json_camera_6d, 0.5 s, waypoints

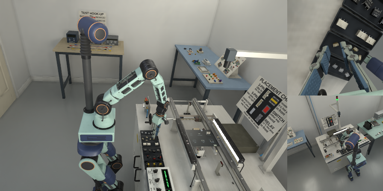R 90 299 1498, -16 87 46, -63 27 -73, 28. Base. Camera 1066, 9 -84 -53
{"arm": {"position": [0.090, 0.299, 1.498], "rotation": [0.761, 0.407, -0.504, -0.627, 0.268, -0.731], "gripper": 0.028}, "base": [0.000, 0.000, 0.000]}

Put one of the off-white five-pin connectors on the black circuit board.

{"arm": {"position": [0.087, 0.309, 1.504], "rotation": [0.761, 0.408, -0.505, -0.629, 0.268, -0.730], "gripper": 0.022}, "base": [0.000, 0.000, 0.000]}
